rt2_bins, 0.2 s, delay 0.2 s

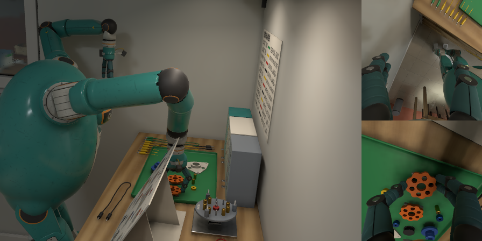R 383 -226 24, -1 1 -100, -100 9 1, 58, tips 0 -38 146, 12 36 146, -12 38 147. L 253 375 299, 0 0 -100, 0 -100 0, 126, tips 0 75 145, 12 -74 147, -12 -74 147. Base. Camera -51 -1385 691, 34 89 -31, 94 -34 7

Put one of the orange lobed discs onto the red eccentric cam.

0 129 128 133 128 128 129 172 128 129 128 128 126 128 128 126 128 128 128 128 128 128 128 0 128 128 128 128 128 128 128 128 128 128 128 128
